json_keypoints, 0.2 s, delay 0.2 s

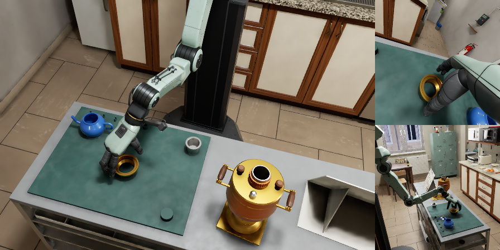R 698 -89 71, 0 0 -100, 88 -48 0, 112, tips 19 -9 149, 31 122 150, 8 121 150, -13 49 79. Base. Camera 1274 298 1093, -61 -18 -77, -33 94 4
{"arm": {"points": [697.4, -89.6, 190.7, 639.9, -58.0, 70.6, 755.7, -120.6, 70.9], "thumb": [19.0, -9.2, 148.6], "index": [31.1, 121.7, 150.1], "middle": [8.4, 121.4, 149.7], "ring": [-13.3, 48.5, 79.3]}, "base": [0.0, 0.0, 0.000]}

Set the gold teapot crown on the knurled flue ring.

{"arm": {"points": [697.0, -88.7, 186.8, 639.8, -57.2, 66.5, 755.5, -119.8, 67.0], "thumb": [19.1, -9.2, 148.8], "index": [31.2, 121.4, 149.9], "middle": [8.4, 121.6, 149.7], "ring": [-13.2, 48.5, 79.4]}}
